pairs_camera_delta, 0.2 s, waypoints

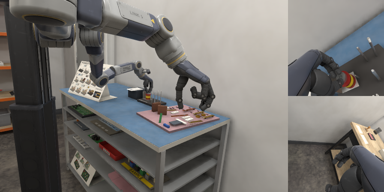R 145 28 602, -3 97 25, 100 3 0, 49, tips 15 14 125, 24 79 126, 6 78 125, -10 40 66, -21 40 60. L 30 -36 1523, -2 96 27, -72 17 -67, 8, tips 18 -36 123, 22 -60 125, 6 -58 124, -10 -41 58, -21 -41 53. Base. Camera 428, 4 -97 -25

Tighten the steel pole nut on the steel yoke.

R: position x=+0 y=+0 z=+0 grip=+1 thumb thumb_x=+0 thumb_y=+0 thumb_z=+0 middle middle_x=+0 middle_y=-1 middle_z=+0 ring ring_x=+0 ring_y=+0 ring_z=+0 little little_x=-1 little_y=+0 little_z=-1 | L: position x=+1 y=+6 z=-3 rotation rx=-0.5 ry=+0.4 rz=+0.4 grip=+27 thumb thumb_x=-3 thumb_y=+16 thumb_z=+1 index index_x=+1 index_y=-14 index_z=+0 middle middle_x=+1 middle_y=-16 middle_z=+2 ring ring_x=+0 ring_y=+1 ring_z=+6 little little_x=+0 little_y=+2 little_z=+4 | base forward=+0 left=+0 turn_left=+0.0
